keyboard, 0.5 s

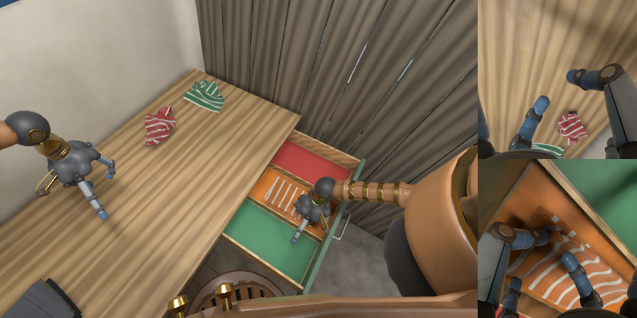R 308 1029 359, 0 100 0, -83 0 56, 34, tips 0 -30 177, 141 0 160, 0 24 178, -110 0 179. L -470 700 369, 6 100 5, -89 8 -45, 44, tips 0 32 179, 146 0 157, 0 -31 179, -146 0 157. Base. Head -15 57. Camera 1739, 0 84 54, 100 0 0

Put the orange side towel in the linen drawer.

R> z13 thumb 0 -11 2
